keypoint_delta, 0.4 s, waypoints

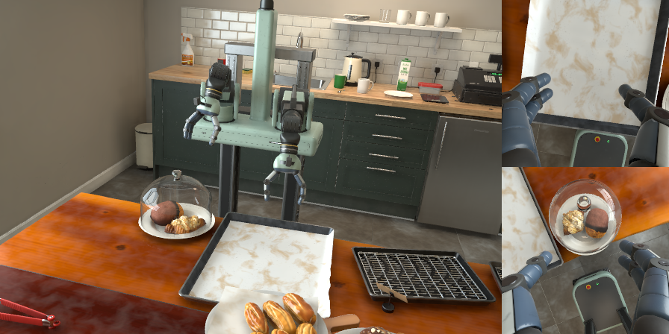R -152 507 1554, -24 90 -36, -83 0 55, 92, tips 0 -55 146, 12 53 147, -12 54 147. L 147 638 1364, -5 91 -42, -99 0 11, 92, tips 0 55 146, 12 -54 147, -12 -54 147. Camera 811, 2 36 93, 100 -6 0

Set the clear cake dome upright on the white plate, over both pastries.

done
